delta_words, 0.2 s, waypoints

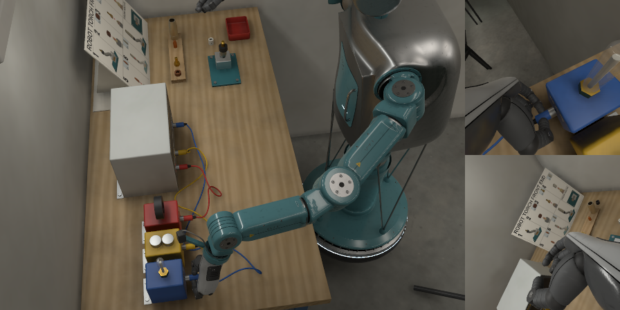R -109 869 1123, -59 24 -77, -53 59 60, 13, tips 17 27 106, 17 67 108, 6 43 74. L -131 1202 506, -43 82 38, -11 -47 88, 2, tips 16 -35 106, 19 -58 109, 7 -45 63. Base. Camera 1244, -2 80 59, 100 3 0

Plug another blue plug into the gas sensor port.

R left 1 tipaway 0t500500500i500500500m500500500 L left 9 up 2 away 3 tipleft 1 close 2t504483489i503519487m500500500 B500500500
